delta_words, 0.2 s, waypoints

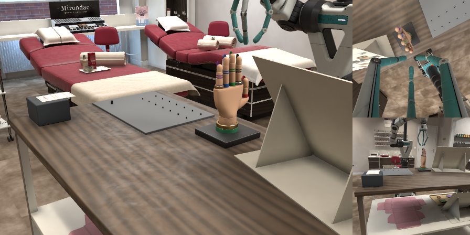R 202 144 1079, 0 100 0, 38 0 92, 31, tips 0 -22 199, 19 11 199, -19 11 199. Base. Camera 1285, -1 33 94, 100 2 0

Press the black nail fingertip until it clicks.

R left 7 up 3 near 5 ccw 20 close 1t500500500i500500500m500500500 B499500500
